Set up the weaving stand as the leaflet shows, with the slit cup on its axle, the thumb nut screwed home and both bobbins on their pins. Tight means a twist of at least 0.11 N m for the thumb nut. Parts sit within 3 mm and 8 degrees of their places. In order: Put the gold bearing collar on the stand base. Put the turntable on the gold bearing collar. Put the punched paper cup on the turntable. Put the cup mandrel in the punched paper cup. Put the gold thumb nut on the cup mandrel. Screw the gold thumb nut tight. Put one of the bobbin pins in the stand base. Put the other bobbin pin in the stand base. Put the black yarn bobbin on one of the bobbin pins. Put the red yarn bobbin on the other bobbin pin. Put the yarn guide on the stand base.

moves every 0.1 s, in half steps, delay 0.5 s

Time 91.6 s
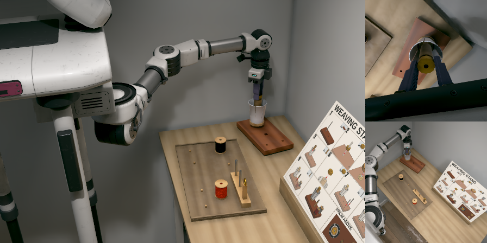C530 R563711661500600500553500585031e480655626

R500500500500614500500
R500500500500614500500
R500500500502600501500
R500500500502580501500
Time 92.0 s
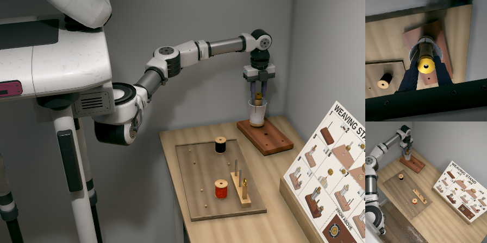C530 R563711661500600500598500519031e479657627

R500500500500552500500
hold
R500500500500506500500
hold
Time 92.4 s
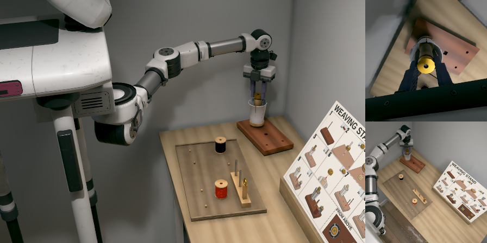C530 R563711662500600500581500441031e480657627

hold
R500500500500500500515
R500500500500500500509
hold
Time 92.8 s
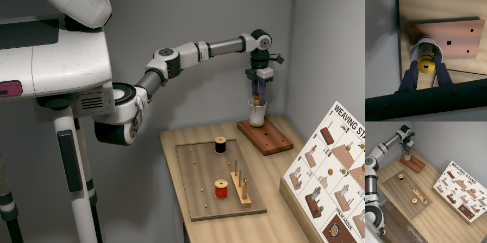C530 R563711661500600500552500414031e479658627

hold
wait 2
R500500500500476500500
R500500500500432500500
R500500500500398500500
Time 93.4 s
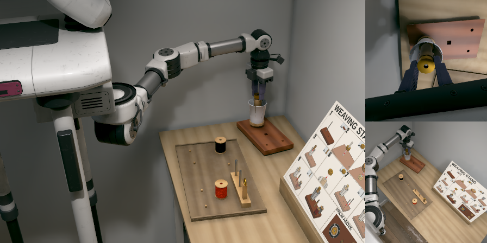C530 R563711661500600500551500414034e479658627

R500500500500388500500
R500500500500386500500
R499500502500386500500
R499500502500386500500
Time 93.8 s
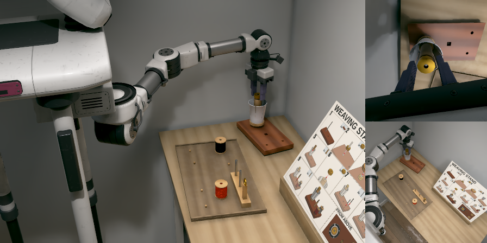C530 R563711662500600500561500421040e479658627

R500500500500386500500
R501500498500386500500
R500500500501388498500
R500500500501388498500
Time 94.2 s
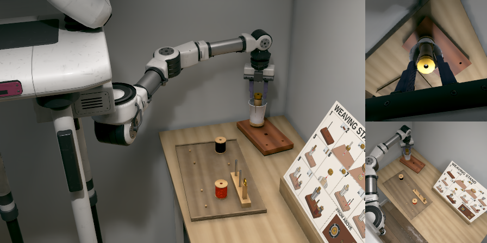C530 R563711661500600500599500489040e480657627

R500500500500386500500
R500500500500386500500
R500500500500386500500
R500500500501386498500
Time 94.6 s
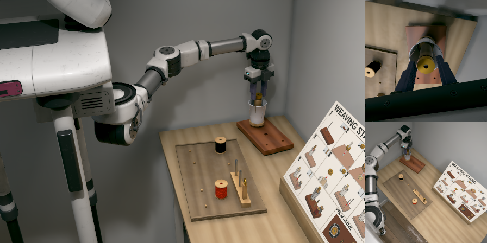C530 R563711661500600500576500565040e480656626

R500500500501386498500
R500500500500386500500
R500500500500386500500
R500500500500412500500
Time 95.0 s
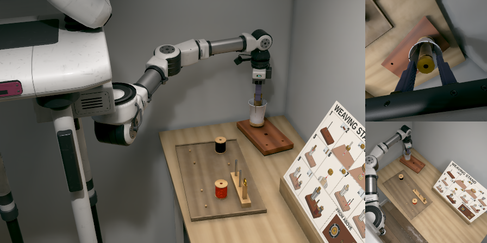C530 R563711661500600500506500600040e480655626

R500500500500454500500
R500500500
hold
hold
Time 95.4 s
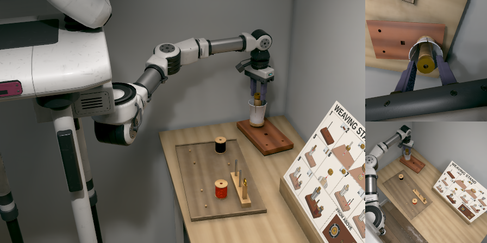C530 R563711661500600500431500572040e480654626

R500500500500502500497
R500500500500500500496
R500500500500500500508
R500500500500500500497
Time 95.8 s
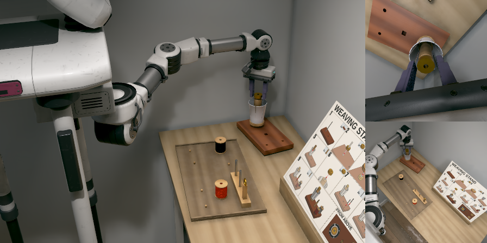C530 R563711661500600501412500548040e480653626

hold
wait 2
R500500500500500500497
hold
R500500500500500500497
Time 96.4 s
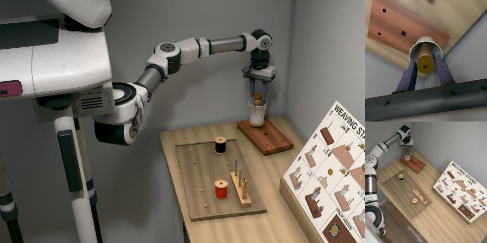C530 R563711661500600501413500549036e480653626

hold
hold
R500500500500504500496
R500500500500522500508
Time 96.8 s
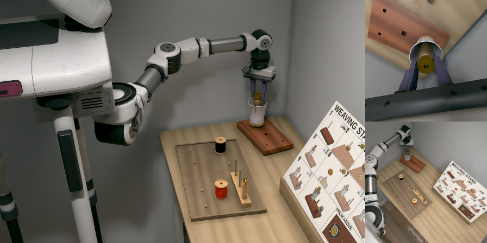C530 R563711661500600501413500549031e480653626

R500500500500546500500
R500500500500578500500
R500500500500600500500
R500500500500610500500
R500500500500614500500
R500500500500614500500
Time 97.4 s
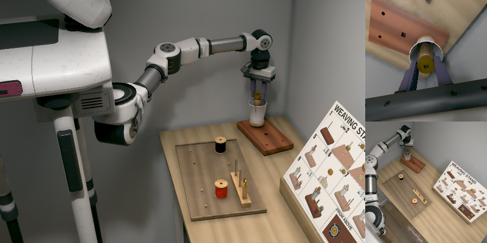C530 R563711661500600501418500557031e480653626

R500500500500614500500
R500500500499614502500
R499500502499614502500
R499500502500614500500
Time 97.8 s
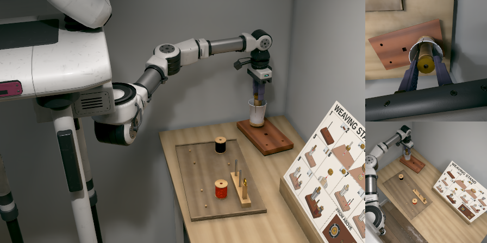C530 R563711661500600501475500597031e480654626

R499500502500614500500
R499500502500614500500
R499500502500612500500
R499500502500612500500
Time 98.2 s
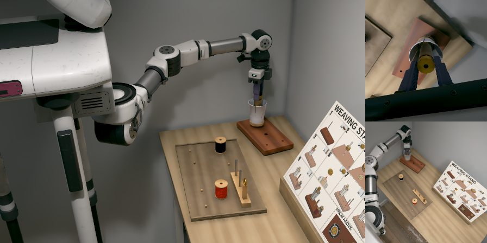C530 R563711661500600500554500584031e480655626

R499500502500614500500
R499500502500614500500
R499500502500610500500
R499500502502592501500
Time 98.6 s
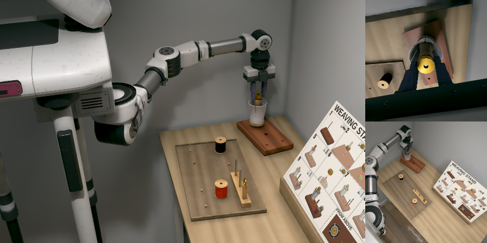C530 R563711661500600500598500519031e480657627

R499500502502566501500
R499500502500536500500
hold
hold
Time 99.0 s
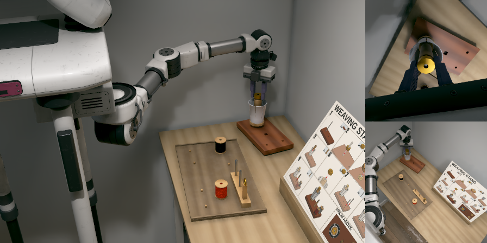C530 R563711661500600500581500442031e480658627

hold
R500500500500500500515
R499500502500500500509
hold
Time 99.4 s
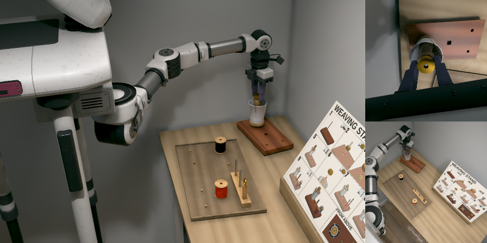C530 R563711661500600500551500414031e480658627

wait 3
R501500498500474500500
R501500498500432500500
R500500500500400500500
R500500500500388500500
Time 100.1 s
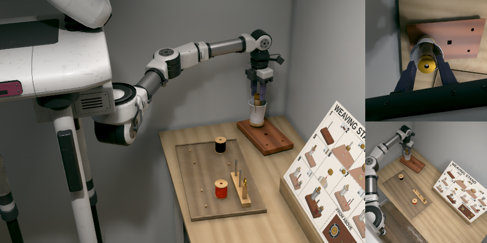C530 R563711662500600500551500414043e479658627

R500500500500386500500
R500500500500386500500
R500500500500386500500
R502500501500386500500
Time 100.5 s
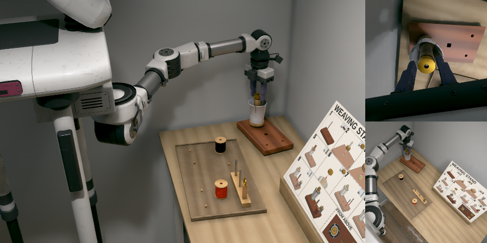C530 R563711662500600500568500427040e480658627

R502500501500386500500
R500500500500386500500
R498500499500388500500
R498500499500388500500
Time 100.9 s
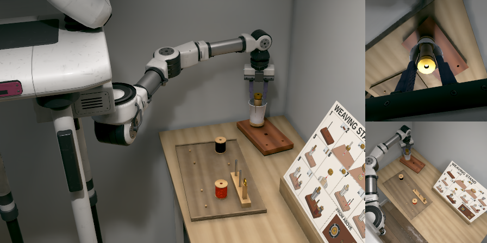C530 R563711662500600500600500499040e480657627

R500500500500386500500
R502500501501386498500
R502500501501386498500
R500498500500386500500
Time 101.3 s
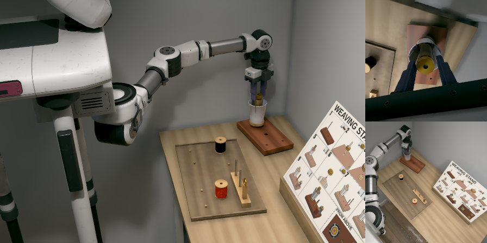C530 R563711662500600500569500572040e480656626

R500498500500386500500
R500500500500386500500
R498500499500410500500
R500500500500454500500
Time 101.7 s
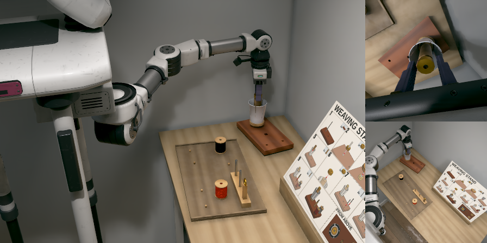C530 R563711661500600500495500600040e480655626

hold
hold
hold
R500500500500500500497
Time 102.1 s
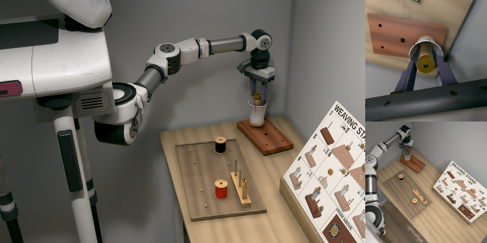C530 R563711661500600500424500565040e480653626

R500500500500500500496
R500500500500500500508
hold
R500500500500500500497
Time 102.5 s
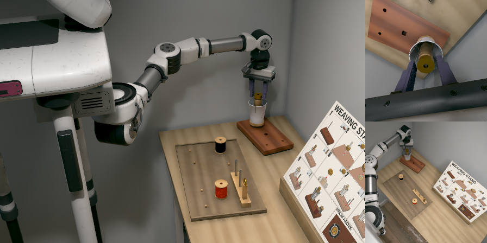C530 R563711661500600500413500548040e480653626

hold
hold
hold
R500500500500500500497
hold
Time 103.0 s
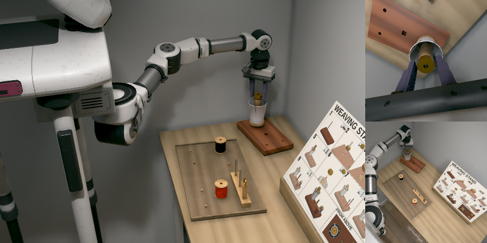C530 R563711661500600500412500548038e480653626

R500500500500500500497
hold
R500500500500512500500
R500500500500534500496
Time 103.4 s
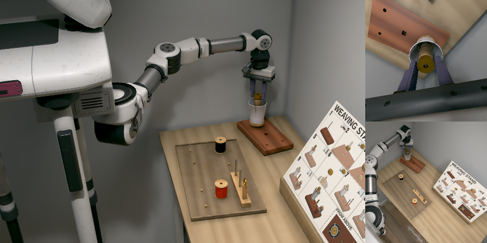C530 R563711661500600500412500548031e480653626

R500500500500562500508
R500500500500590500500
R498500499500608500500
R498500499500614500500
R498500499499614502500
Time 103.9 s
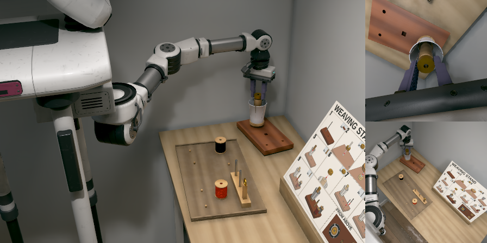C530 R563711661500600500416500553031e480653626

R498500499499612502500
R498500499500612500500
R499500502500614500500
R499500502500614500500
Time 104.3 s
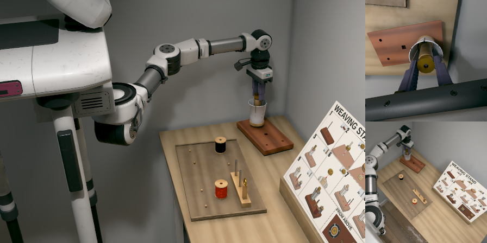C530 R563711661501600500466500594031e480654626

R499500502500614500500
R499500502502614501500
R499500502502614501500
R499500502500614500500
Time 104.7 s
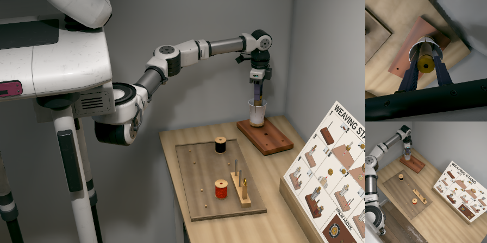C530 R563711661500600500544500590031e480655626

R499500502500614500500
R499500502500614500500
R499502502500614500500
R501502502502600501500
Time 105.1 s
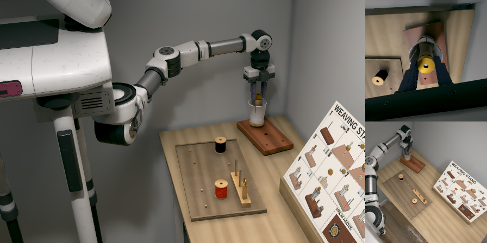C530 R563711661500600500596500529031e480656627

R501502502502580501500
R501500502500552500500
R501500502500524500500
hold
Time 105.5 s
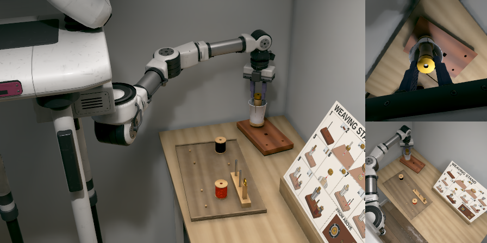C530 R563711661500600500587500450031e479657627

hold
R500498500
R500496500500498500515
R500496500500498500509
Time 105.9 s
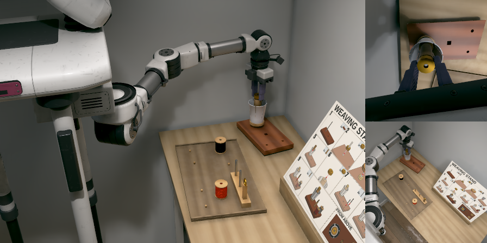C530 R563711661500600500552500414031e480658627

hold
R500498500
hold
hold
R500500500500492500500
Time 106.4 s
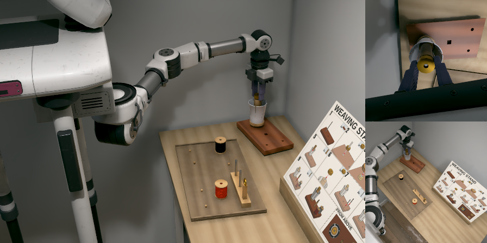C530 R563711661500600500551500414031e480658627

R500500500500456500500
R500500500500414500500
R500500500500392500500
R500500500500386500500
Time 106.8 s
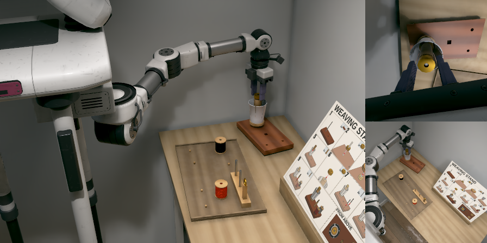C530 R563711662500600500552500414040e480658627

R500500500500386500500
R500500500500386500500
R500500500500386500500
R500500500500386500500
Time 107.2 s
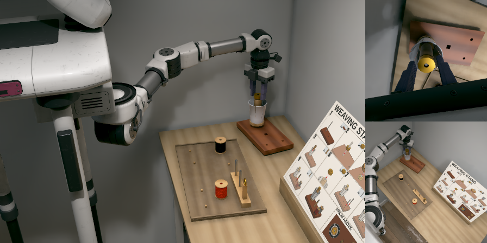C530 R563711662500600500575500434040e480657627

R500500500500386500500
R500500500502386501500
R500500500502388501500
R501500498501388498500
